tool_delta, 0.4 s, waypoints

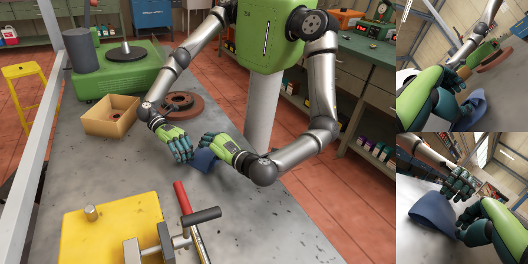R -37 559 624, 41 81 -42, 55 -59 -59, 3, tips 15 38 124, 21 56 126, 4 56 125, -12 57 122, -28 59 110. L 43 534 638, -45 71 54, 45 70 -55, 34, tips 15 -22 124, 21 -71 125, 4 -71 125, -13 -72 122, -28 -73 109. Camera 581, 0 59 81, 100 1 0

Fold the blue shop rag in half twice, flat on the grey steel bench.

R500499501500500500505t499495501i500500500m500501500r500500500l500500500 L517500507500504504501t500500500i500500500m500500500r500500500l500500500
